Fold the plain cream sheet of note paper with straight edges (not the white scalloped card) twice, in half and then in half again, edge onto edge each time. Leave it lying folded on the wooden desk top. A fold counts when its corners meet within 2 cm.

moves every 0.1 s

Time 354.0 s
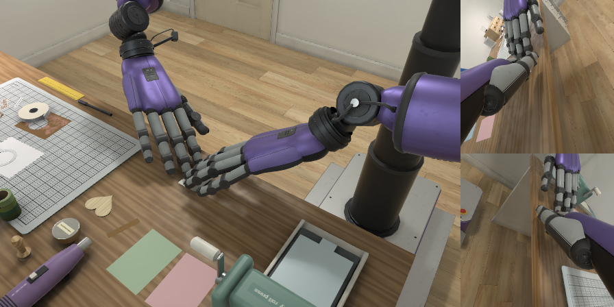C542 R453678463492599491552496415051t597682630i547751670m508767680r469753670l430715649e463541595 L521674403490598483596505471052t597318630i547249670m508231678r470247670l431289654e658572340

R500494504 L503489500e496489494
R499494503m500498502 L505492498
R498493503m500499500 L506494497
R498491503m499503497 L508495496
R497490503m499504496 L508494496
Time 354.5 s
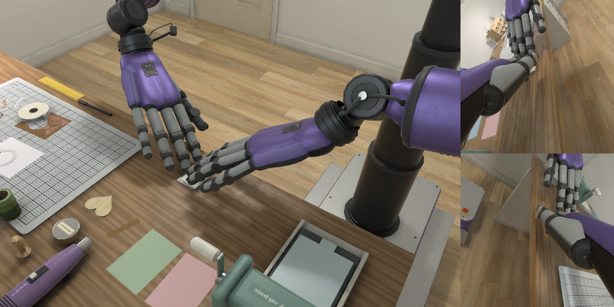C542 R452674464492599492552498415050t597682630i547751670m508765682r469753670l430715649e462538596 L523670401490598483596505471052t597318630i547249670m508231678r470247670l431289654e660569337

R496491504m499503497 L509494495
R496492505 L510495494
R494491506m500501499 L511496493
R493491507 L512496494
R493491507 L512497493
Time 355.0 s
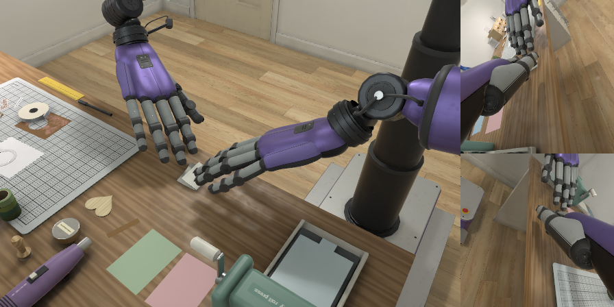C542 R449670466492599492553498415052t597682630i547751670m508769678r469753670l430715649e461533597 L528667398489598483596505471052t597318630i547249670m508231678r470247670l431289654e666568333

R492492508 L511497492e504491491
R490492508 L511497492
R489493509 L511498492
R489493510 L511499493
R489495510 L511499493
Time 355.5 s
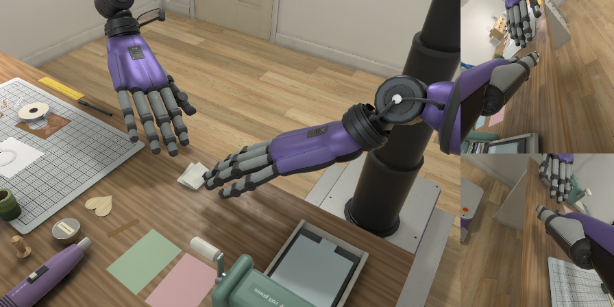C542 R444666469492599492553497415052t597682630i547751670m508769678r469753670l430715649e460528598 L534666393489598483596505471052t597318630i547249670m508231678r470247670l431289654e672566329

R488497510 L510499493
R488498509 L509499493
R490498508 L508499494
R493499508 L508500495
R496499505
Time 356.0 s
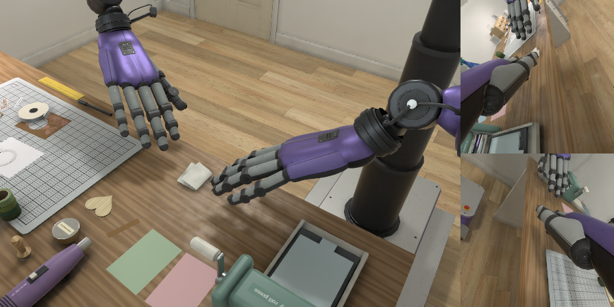C542 R438665473492599492553497415052t597682630i547751670m508769678r469753670l430715649e460526599 L538665389490598483596505471052t597318630i547249670m508231678r470247670l431289654e677564327

hold
hold
L501499501
L501498502
L499496506498499498500e485493500
